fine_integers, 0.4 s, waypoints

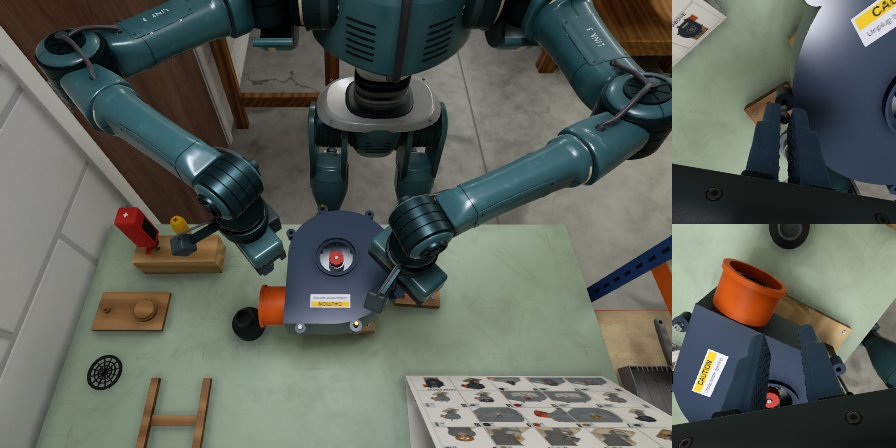R 451 -228 1061, 0 0 -100, -76 -64 0, 24. L 484 -2 1027, -1 0 -100, -77 -64 1, 8. Base. Camera 711 -100 1635, -50 -1 -87, 0 100 -1
45138,-22841,106110,28455,-13233,8,2385,48449,-238,102689,28438,-13261,-123,780,0,0,0

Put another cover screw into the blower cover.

45137,-22857,106101,28448,-13422,72,2385,48358,-146,102492,28446,-13250,-108,0,-16,-26,2
